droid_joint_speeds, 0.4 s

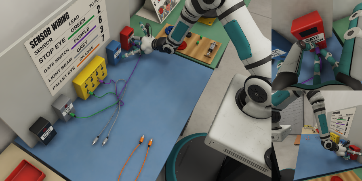R joints 23 50 112 -24 -46 169, 709 -200 50, 89 -7 -44, -44 -29 -85, 23, tips 0 -19 146, 113 -37 129, 11 16 147, -11 17 146, -113 -37 129. Torso joints 688. Base. Camera 207 618 958, 30 -49 -82, -86 -51 -1

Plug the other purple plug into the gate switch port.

[0.01, -0.01, 0.03, 0.00, -0.03, -0.01, 0.77, 0.000, -0.014, -0.001, 0.000, 0.000, 0.000, 0.005, 0.007, 0.000, -0.008, 0.009, -0.002, 0.000, 0.000, 0.000, 0.000, 0.000, 0.000, 0.000]
